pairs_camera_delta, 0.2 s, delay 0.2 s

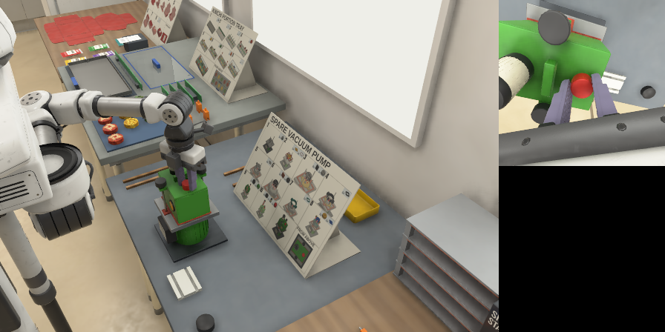R -164 45 1155, 3 80 60, 84 31 -46, 27. Base. Camera 953, -3 -80 -60

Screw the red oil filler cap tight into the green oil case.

position x=+0 y=+1 z=+1 rotation rx=-0.4 ry=+0.2 rz=+0.5 grip=+10 | base forward=+0 left=+0 turn_left=+0.0
